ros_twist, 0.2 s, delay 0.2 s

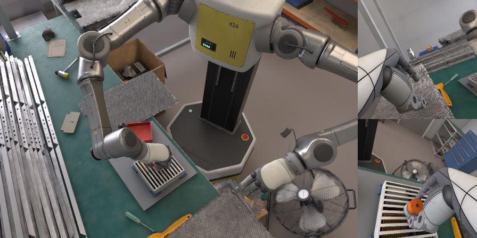R 590 14 73, 0 -2 -100, -66 75 -1, 22, tips 14 24 134, 16 78 135, 6 47 80, -11 44 71. L 589 307 219, 33 -41 -85, -82 32 -47, 23, tips 14 -23 134, 16 -78 135, 7 -47 80, -11 -43 72. Base. Camera 977 303 1026, -51 -28 -82, -51 86 2

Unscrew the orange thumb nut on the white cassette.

right_twist: {linear: {x: 0.001, y: 0.003, z: -0.001}, angular: {x: 0.00, y: 0.00, z: 0.00}}
right_gripper: {position: 0.023}
right_thumb: {thumb_x: 0.000, thumb_y: 0.000, thumb_z: 0.000}
right_index: {index_x: 0.000, index_y: 0.000, index_z: 0.000}
right_middle: {middle_x: 0.000, middle_y: 0.000, middle_z: 0.000}
right_ring: {ring_x: 0.000, ring_y: 0.000, ring_z: 0.000}
left_twist: {linear: {x: 0.001, y: 0.003, z: -0.002}, angular: {x: 0.00, y: 0.00, z: 0.00}}
left_gripper: {position: 0.023}
left_thumb: {thumb_x: 0.000, thumb_y: 0.000, thumb_z: 0.000}
left_index: {index_x: 0.000, index_y: 0.000, index_z: 0.000}
left_middle: {middle_x: 0.000, middle_y: 0.000, middle_z: 0.000}
left_ring: {ring_x: 0.000, ring_y: 0.000, ring_z: 0.000}
cmd_vel: {linear: {x: 0.000, y: 0.000}, angular: {z: 0.00}}
